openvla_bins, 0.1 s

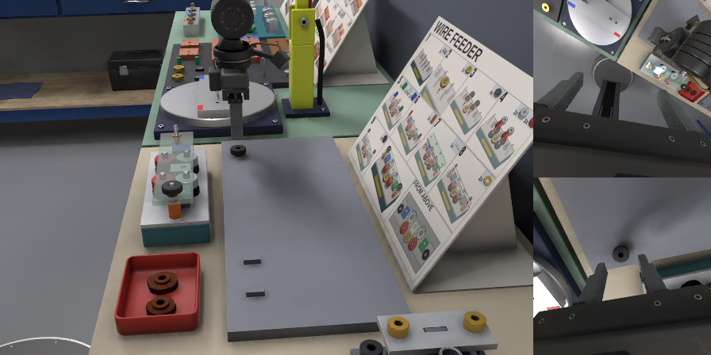R -56 -93 1097, 2 88 47, 8 46 -88, 47. L -174 -470 1016, 2 88 47, 38 43 -82, 110. Camera 504, -2 -88 -47

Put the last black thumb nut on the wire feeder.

128 132 131 128 128 128 100 128 128 128 128 128 128 255
